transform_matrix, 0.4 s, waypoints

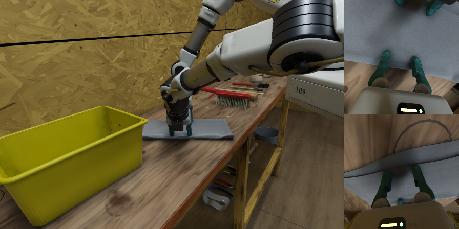R 405 -404 22, 0 0 -100, -97 24 0, 44. L 433 -298 21, -10 -43 -90, -97 24 0, 44. Camera 517 316 331, -9 -93 -37, -99 13 -7
right matrix: -0.244 -0.970 -0.002 0.405 -0.970 0.244 0.001 -0.404 0.000 0.002 -1.000 0.022; gripper: 0.044
left matrix: -0.219 -0.970 -0.105 0.433 -0.872 0.243 -0.425 -0.298 0.438 -0.002 -0.899 0.021; gripper: 0.044

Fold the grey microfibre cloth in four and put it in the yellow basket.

right matrix: -0.243 -0.970 -0.001 0.404 -0.970 0.243 0.000 -0.405 0.001 0.001 -1.000 0.017
left matrix: -0.221 -0.970 -0.105 0.432 -0.871 0.245 -0.427 -0.298 0.439 -0.003 -0.898 0.017
